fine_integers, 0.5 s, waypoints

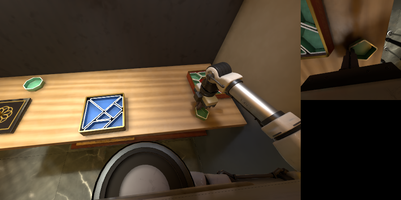R 554 -283 22, 0 0 -100, -99 -14 0, 2. Base. Head -6 54. Camera 243 -8 546, 59 -6 -81, -10 -99 0
55418,-28306,2240,23689,-20626,24,243,0,0,0,-1040,9419

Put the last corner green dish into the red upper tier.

56528,-29845,7402,24450,-19726,39,36,-1,-1,0,-1033,9418
